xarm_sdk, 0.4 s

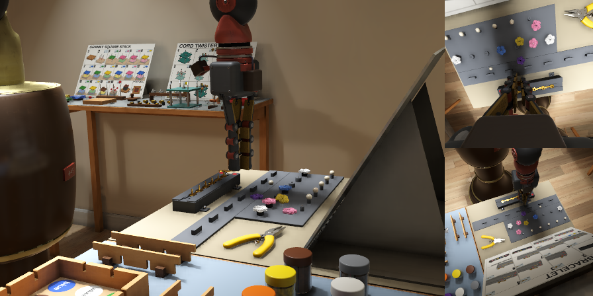R 575 -135 68, 1 0 -100, -48 -88 0, 6. Camera 637 -1063 287, -9 97 -21, 100 9 -2
arm.set_servo_cartesian([575.1, -134.5, 68.0, -179.8, -0.3, -28.6])
arm.set_gripper_position(38)

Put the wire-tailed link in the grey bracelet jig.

arm.set_servo_cartesian([548.1, -163.1, 66.8, -180.2, -0.2, -69.6])
arm.set_gripper_position(0)
